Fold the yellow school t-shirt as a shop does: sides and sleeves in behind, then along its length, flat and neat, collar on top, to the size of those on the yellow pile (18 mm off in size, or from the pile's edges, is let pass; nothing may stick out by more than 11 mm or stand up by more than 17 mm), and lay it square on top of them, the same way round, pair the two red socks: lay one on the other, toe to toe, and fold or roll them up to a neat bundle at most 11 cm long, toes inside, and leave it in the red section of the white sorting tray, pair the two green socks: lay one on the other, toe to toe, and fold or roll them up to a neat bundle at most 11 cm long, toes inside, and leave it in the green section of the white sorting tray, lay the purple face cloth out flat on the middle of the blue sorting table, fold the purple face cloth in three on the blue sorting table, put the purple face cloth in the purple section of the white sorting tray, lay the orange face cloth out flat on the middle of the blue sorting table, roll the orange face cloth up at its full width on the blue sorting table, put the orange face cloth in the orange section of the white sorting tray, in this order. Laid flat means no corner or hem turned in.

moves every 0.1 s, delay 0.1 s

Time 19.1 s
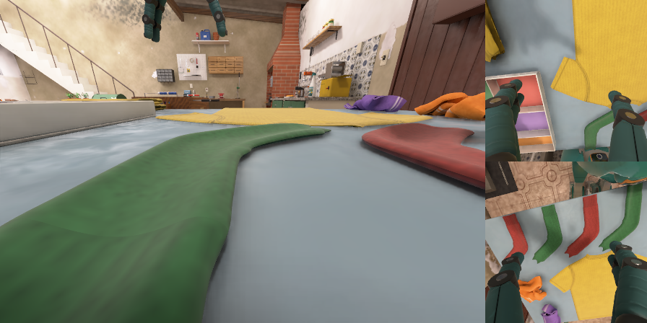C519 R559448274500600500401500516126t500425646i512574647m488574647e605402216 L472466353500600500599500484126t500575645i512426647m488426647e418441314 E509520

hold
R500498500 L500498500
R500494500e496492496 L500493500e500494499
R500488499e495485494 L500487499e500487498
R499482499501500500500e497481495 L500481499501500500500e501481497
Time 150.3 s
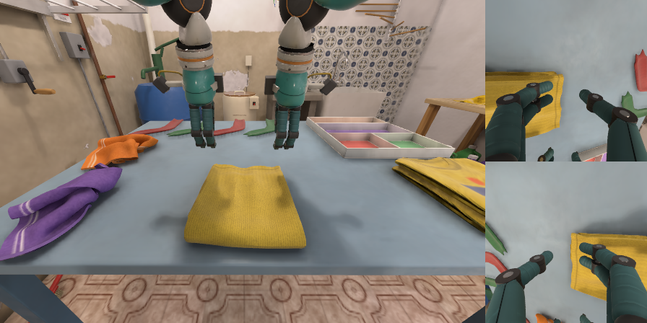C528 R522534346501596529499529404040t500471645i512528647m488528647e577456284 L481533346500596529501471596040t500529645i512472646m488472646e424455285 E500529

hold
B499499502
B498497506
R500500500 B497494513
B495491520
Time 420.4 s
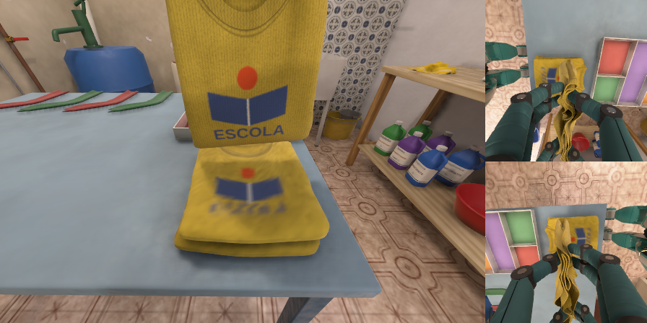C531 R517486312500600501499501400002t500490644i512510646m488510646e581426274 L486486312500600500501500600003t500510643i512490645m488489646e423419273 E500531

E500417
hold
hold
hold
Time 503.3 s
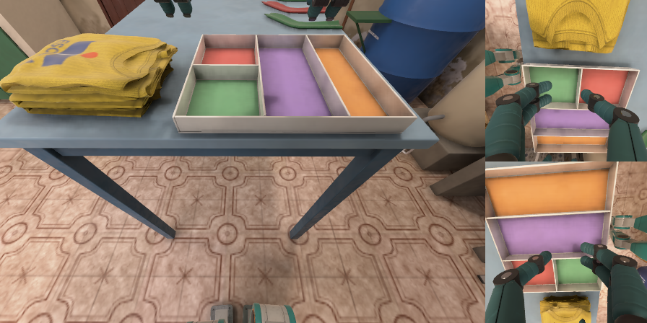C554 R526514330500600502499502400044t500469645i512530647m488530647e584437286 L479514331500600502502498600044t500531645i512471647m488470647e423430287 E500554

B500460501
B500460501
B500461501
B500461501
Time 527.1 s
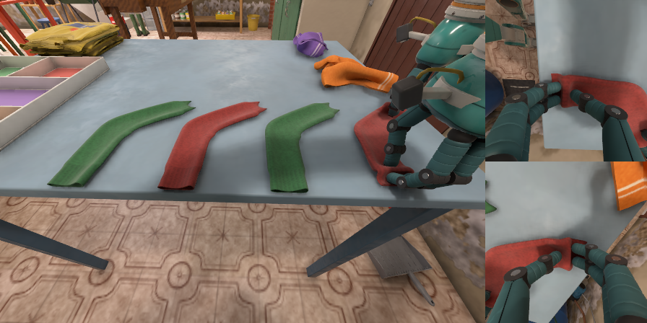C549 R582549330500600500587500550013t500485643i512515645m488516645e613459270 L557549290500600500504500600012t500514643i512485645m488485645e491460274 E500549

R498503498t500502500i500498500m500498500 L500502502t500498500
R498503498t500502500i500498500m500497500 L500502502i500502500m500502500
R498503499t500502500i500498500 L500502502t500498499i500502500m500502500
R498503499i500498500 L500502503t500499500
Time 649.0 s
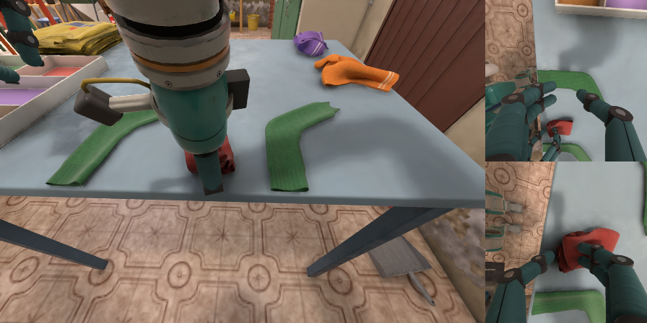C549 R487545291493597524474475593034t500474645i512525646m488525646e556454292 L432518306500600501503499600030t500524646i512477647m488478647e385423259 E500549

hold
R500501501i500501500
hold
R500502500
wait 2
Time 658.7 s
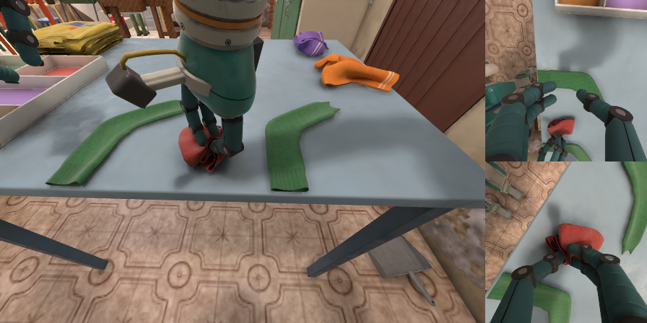C549 R489540299483596522442472577001t500492644i512509645m488511646e565450291 L432518306500600501503499600030t500524646i512477647m488478647e385423259 E500549

R494484507495507497500m500494498
R494484508494507497500t500505498i500495499
R495485510494507497500
R494485511495507497500t500506497i500495498
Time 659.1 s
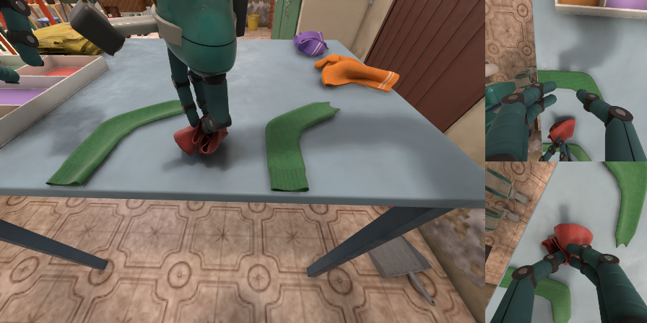C549 R486533302490598515449481584000t500492644i512508646m488510646e561446291 L432518306500600501503499600030t500524646i512477647m488478647e385423259 E500549

R494485510495507497500
R493485510495507497500
R493486510496505498500
R493485510497504499500
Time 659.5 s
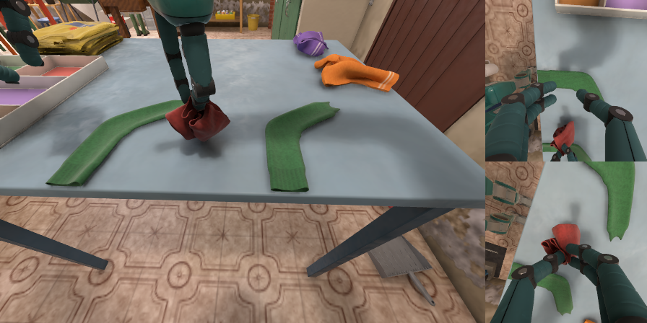C549 R483527306495599509457489590000t500492644i512508646m488510646e557444291 L432518306500600501503499600030t500524646i512477647m488478647e385423259 E500549

R494486510497504499500
R494487510497504498500
R493488510497504498500
R493487511498504498500
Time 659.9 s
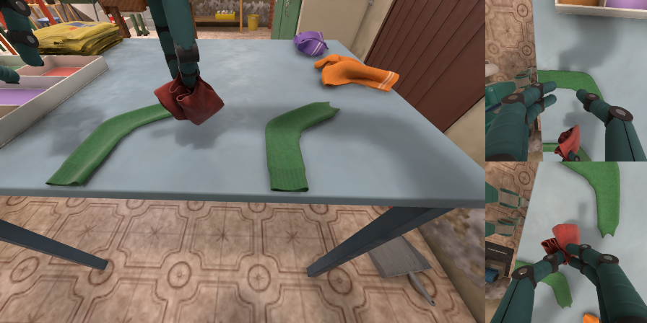C549 R481521310497600505462494592000t500492644i512508646m488510646e553443290 L432518306500600501503499600030t500524646i512477647m488478647e385423259 E500549

R494486512498504499500
R494487511498503499500
R495490510498503499500
R495492508498503499500
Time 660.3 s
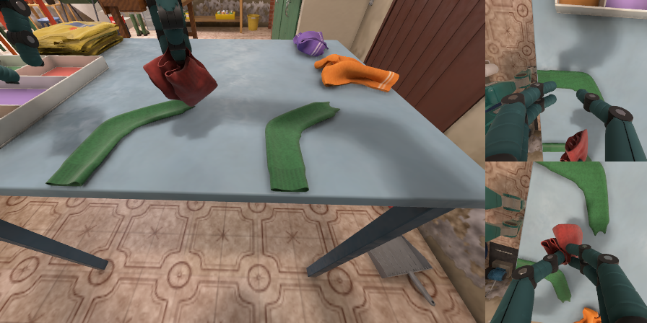C549 R478516315499600502467498594000t500492644i512508646m488510646e548443290 L432518306500600501503499600030t500524646i512477647m488478647e385423259 E500549

R495493506498502499500
R497495504499501499500
R498497502
hold
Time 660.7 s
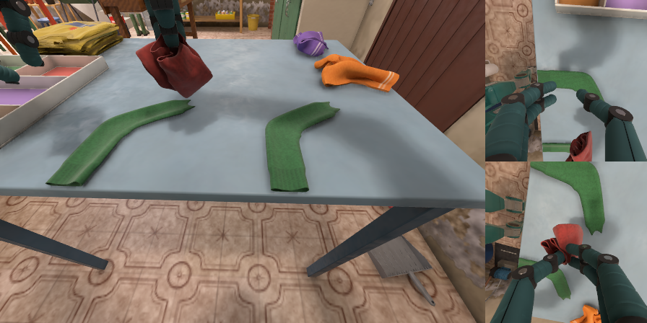C549 R477513317500600500469500595000t500492644i512508646m488510646e545443289 L432518306500600501503499600030t500524646i512477647m488478647e385423259 E500549

hold
hold
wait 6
R500499501
R500497502
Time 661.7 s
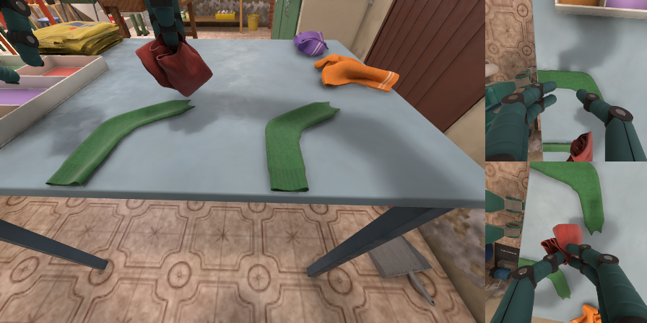C549 R477513317500600500469500595000t500492644i512508646m488510646e545443289 L432518306500600501503499600030t500524646i512477647m488478647e385423259 E500549

R501494503
R501493503
R501493504
R500494504500501500500
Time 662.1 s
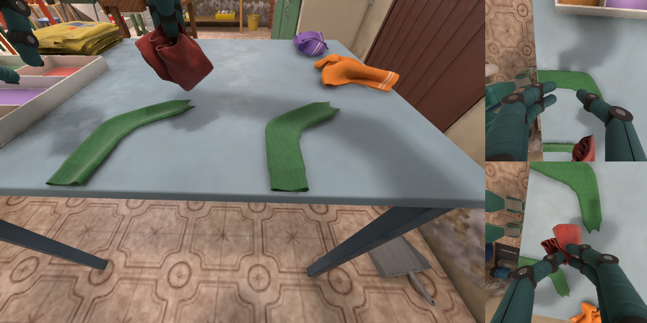C549 R477511318500600500469500595000t500492644i512508646m488510646e545442289 L432518306500600501503499600030t500524646i512477647m488478647e385423259 E500549

R500495503
R500496501
hold
hold
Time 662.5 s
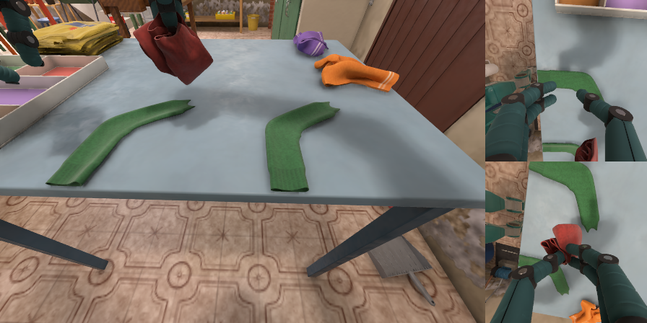C549 R477509319500600500470500595000t500492644i512508646m488510646e545441289 L432518306500600501503499600030t500524646i512477647m488478647e385423259 E500549

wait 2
B500501500
B501503500
R500500500 B503507500
B504510499
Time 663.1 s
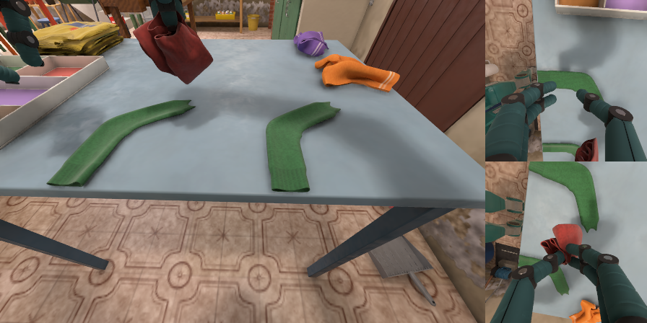C549 R477509319500600500470500595000t500492644i512508646m488510646e545441289 L432518306500600501503499600030t500524646i512477647m488478647e385423260 E500549

B506514499
B507517499
B508520499
B509523499
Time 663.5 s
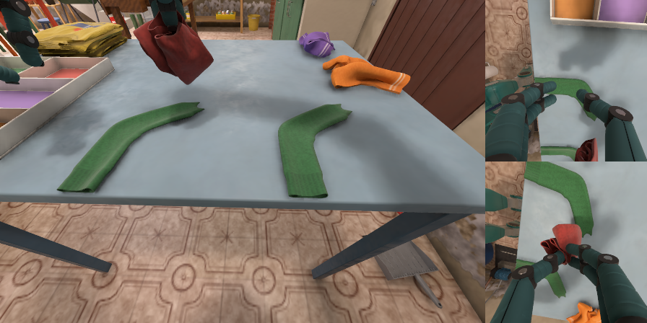C549 R477509319500600500470500595000t500492644i512508646m488510646e545441289 L432518306500600501503499600030t500524646i512477647m488478647e385423259 E500549

B510525499
B511528499
B512530498
B513533498
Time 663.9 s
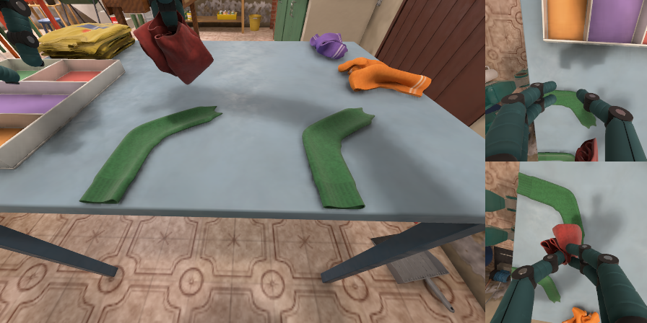C549 R477509319500600500470500595000t500492644i512508646m488510646e545441289 L432518306500600501503499600030t500524646i512477647m488478647e385423260 E500549

B514534498
B515536498
B515537498
B515538498
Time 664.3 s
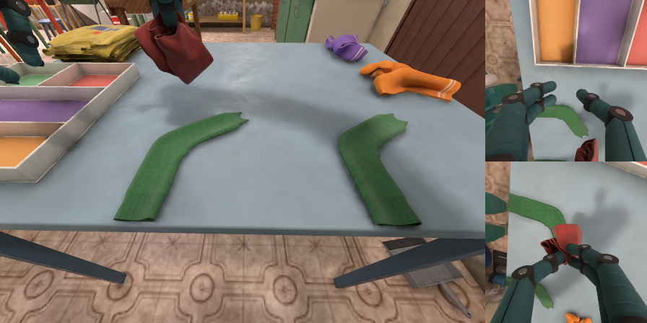C549 R477509319500600500470500595000t500492644i512508646m488510646e545441289 L432518306500600501503499600030t500524646i512477647m488478647e385423259 E500549

B516539498
B516540498
B516540498
B516539498
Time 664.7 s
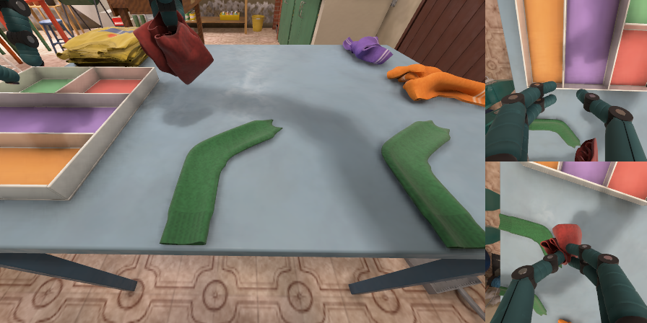C549 R477509319500600500470500595000t500492644i512508646m488510646e545441289 L432518306500600501503499600030t500524646i512477647m488478647e385423259 E500549

B515539498
B515538498
B515537498
B515536498
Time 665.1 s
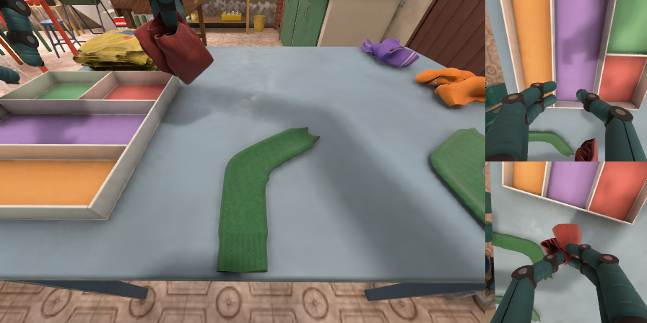C549 R477509319500600500470500595000t500492644i512508646m488510646e547441288 L432518306500600501503499600030t500524646i512477647m488478647e387423259 E500549

B514534498
B513532499
B512530499
B511528499
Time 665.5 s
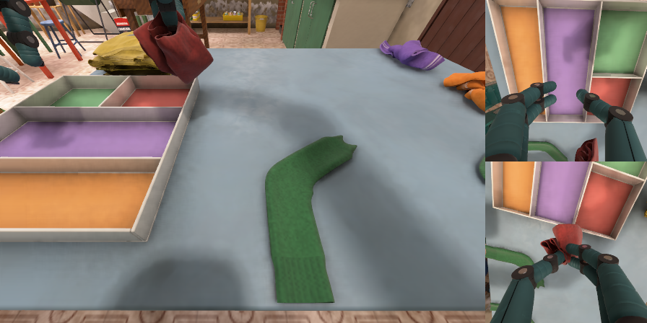C549 R477509319500600500470500595000t500492644i512508646m488510646e545441289 L432518306500600501503499600030t500524646i512477647m488478647e385423259 E500549

B510526498
B509523499
B508520499
B507517499
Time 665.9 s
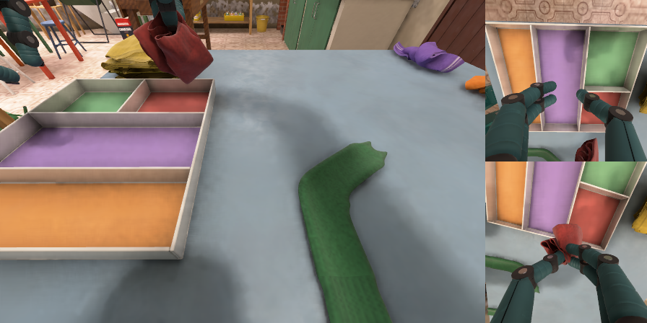C549 R477509319500600500470500595000t500492644i512508646m488510646e545441289 L432518306500600501503499600030t500524646i512477647m488478647e385423259 E500549

B505513499
B504510500
B503507500
hold
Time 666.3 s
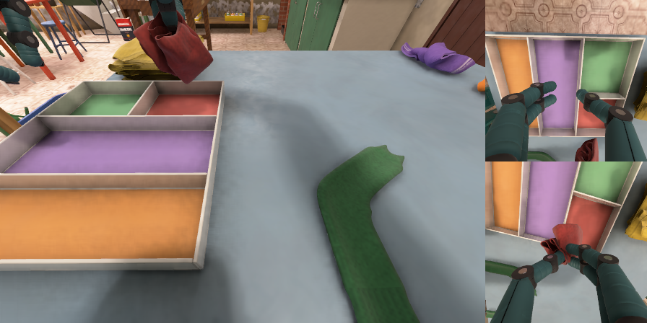C549 R477509319500600500470500595000t500492644i512508646m488510646e545441289 L432518306500600501503499600030t500524646i512477647m488478647e385423259 E500549

hold
hold
hold
hold
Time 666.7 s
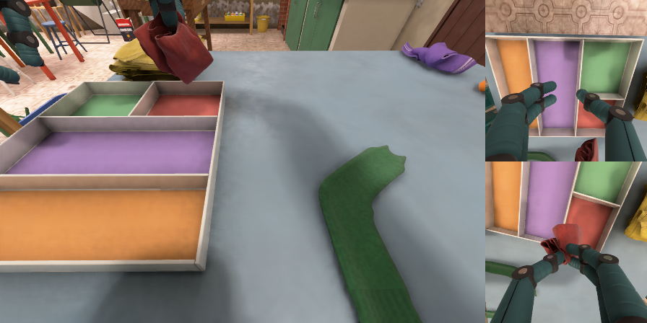C549 R477509319500600500470500595000t500492644i512508645m488510646e545441289 L432518306500600501503499600030t500524646i512477647m488478647e385423259 E500549

R499500501
R498500503
R497500507500499500500
R495501511
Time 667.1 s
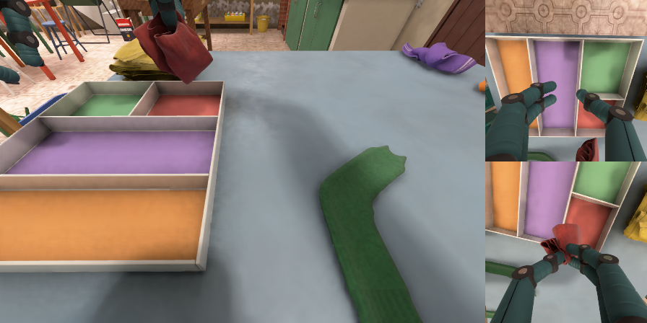C549 R477509320500600500470500595000t500492644i512508645m488510646e544441289 L432518306500600501503499600030t500524646i512477647m488478647e385423259 E500549

R494502514501498500500
R494503514501498500500
R494503513501498501500
R494504512501498501500
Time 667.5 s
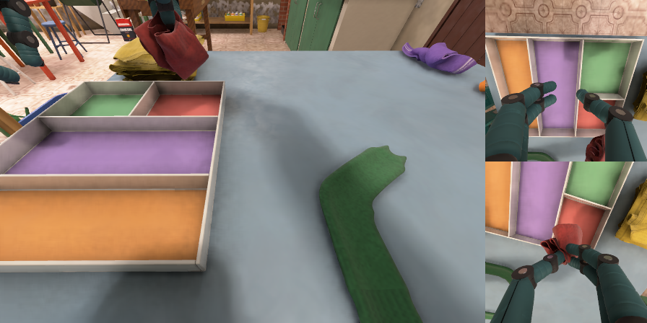C549 R474510326500600501467499594000t500492644i512508646m488510646e538444288 L432518306500600501503499600030t500524646i512477647m488478647e385423259 E500549

R494505512501498500500
R494505511501498500500
R494505510501498500500
R495506508501498501500
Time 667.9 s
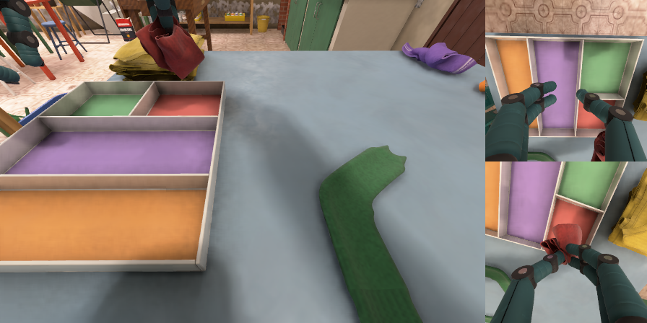C549 R472512331500600502464498593000t500492644i512508646m488510646e533448287 L432518306500600501503499600030t500524646i512477647m488478647e385423259 E500549

R496507507
R496506506501498500500
R497506505501498500500
R497508504501498500500
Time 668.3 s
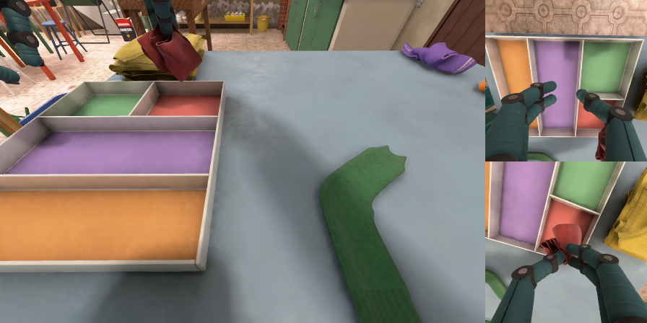C549 R470515334499600503461497592000t500492644i512508646m488510646e529450286 L432518306500600501503499600030t500524646i512477647m488478647e385423259 E500549

R497510504
R496511503501498501500
R497512504
R498513504501498500500
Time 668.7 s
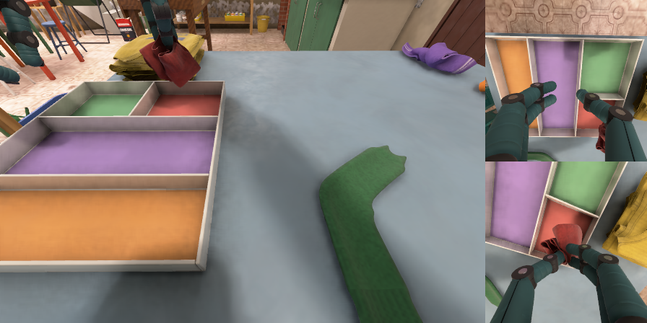C549 R469519336498600504459496591000t500492644i512508646m488510646e527454285 L432518306500600501503499600030t500524646i512477647m488478647e385423259 E500549

R498514502501498500500
R499513501502499501500
R500514501502499501500
R501513501
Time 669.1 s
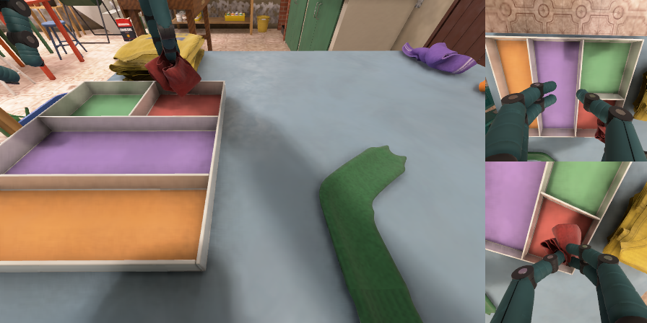C549 R468525336497600505458494590000t500492644i512508646m488510646e526456285 L432518306500600501503499600030t500524646i512477647m488478647e385423259 E500549

R501513500
R502512498501500501500
R502512497
R503511497
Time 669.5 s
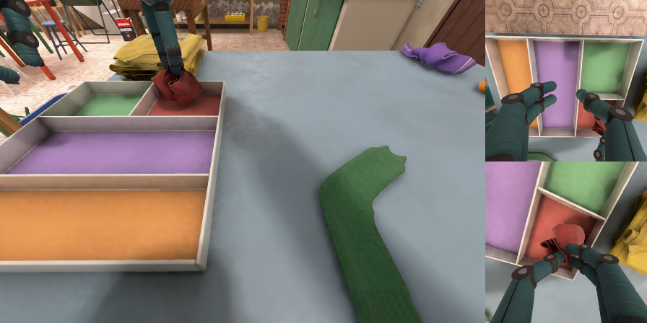C549 R469531336496600507457492590000t500492644i512508646m488510646e529459286 L432518306500600501503499600030t500524646i512477647m488478647e385423259 E500549

R503511496501500500500
R504511495
R504511493501500501500
R505510493
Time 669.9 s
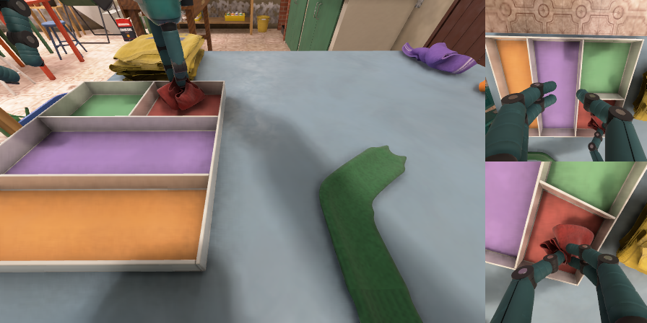C549 R470536333496600508457491590000t500492644i512508646m488510646e533460288 L432518306500600501503499600030t500524646i512477647m488478647e385423259 E500549

R506510494501500500500
R505510494501500500500
R504510493501500501500
R504510493
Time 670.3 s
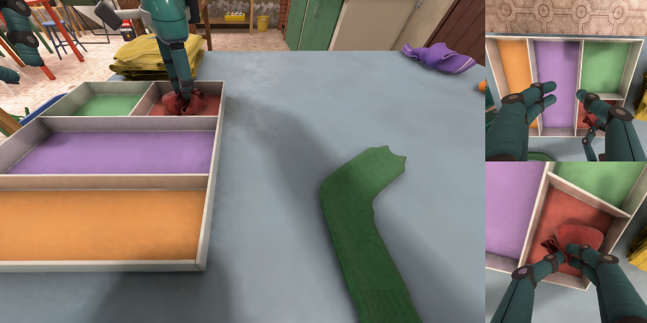C549 R472540331495599510457489590000t500492644i512508646m488510646e537461289 L432518306500600501503499600030t500524646i512477647m488478647e385423259 E500549

R504510494501500500500
R504509496501500500500
R503508496501500501500
R503507497501500501500
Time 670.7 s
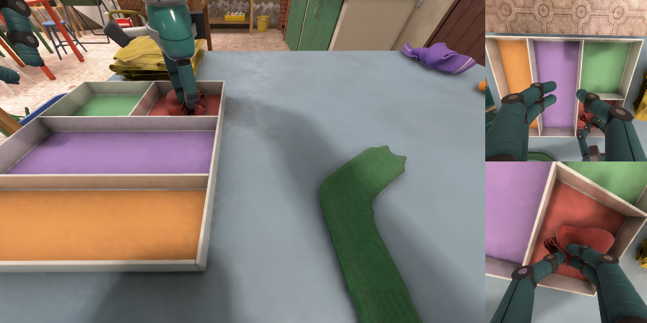C549 R474543329495599511457488590000t500492644i512508646m488510646e539462289 L432518306500600501503499600030t500524646i512477647m488478647e385423259 E500549

R502505498
R501503499501500500500
hold
hold
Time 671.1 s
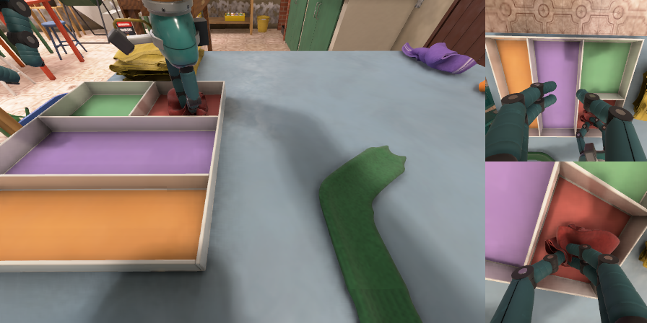C549 R474545328494599513457486589000t500492644i512508645m488510646e541462290 L432518306500600501503499600030t500524646i512477647m488478647e385423260 E500549

hold
Rt500506498
R500500500t500503499i500498499m500497499
R500499500t500497500i500503500m500502500
R500498500t500493501i500506501m500505501
Rt500489501i500510501m500509501
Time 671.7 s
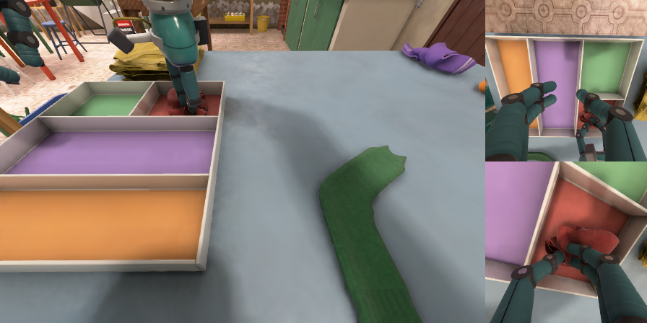C549 R475544328494599513457486589005t500489645i512510645m488511646e542461290 L432518306500600501503499600030t500524646i512477647m488478647e385423260 E500549

R500498501t500493501m500506501
R499497501t500493500i500511501m500509500
R499496502t500497500i500509501m500508500
R499494501m500504500
